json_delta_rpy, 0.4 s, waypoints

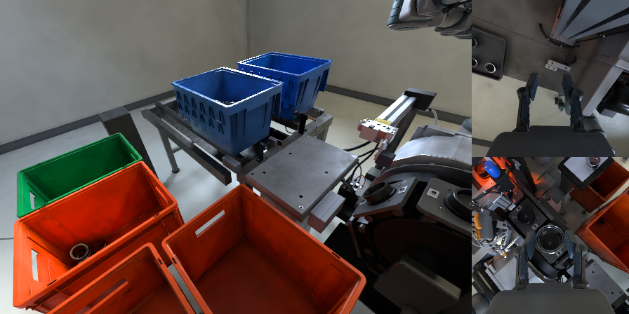R 699 -295 1060, 49 32 -81, 47 -88 -6, 54. L 502 281 938, 20 -1 -98, -6 -100 0, 45. Base. Camera 1094 -578 1212, -67 -39 -63, -46 89 -6

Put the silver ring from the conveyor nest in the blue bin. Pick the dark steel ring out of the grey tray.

{"right": {"position": {"x": -0.5, "y": 0.1, "z": 0.3}, "rotation": {"roll": 0.1, "pitch": -0.3, "yaw": 0.9}, "grip": 0.46}, "left": {"position": {"x": -5.3, "y": -43.5, "z": -84.1}, "rotation": {"roll": -0.2, "pitch": -0.1, "yaw": -7.9}, "grip": 0.79}, "base": {"forward": -0.1, "left": 0.0, "turn_left": 0.0}}
